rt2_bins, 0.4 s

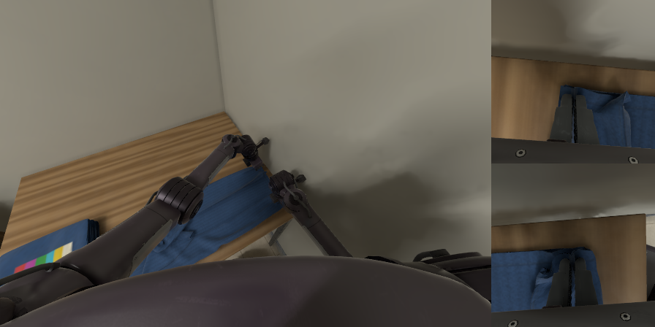R 405 -190 18, 8 -19 -98, -91 -41 0, 4. L 598 -111 18, 14 -30 -94, -91 -41 0, 2. Base. Head -5 54. Camera 126 -7 706, 58 -5 -81, -9 -100 0

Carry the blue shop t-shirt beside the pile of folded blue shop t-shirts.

0 127 131 141 132 125 123 245 127 129 140 130 129 124 246 128 128 128 128 128
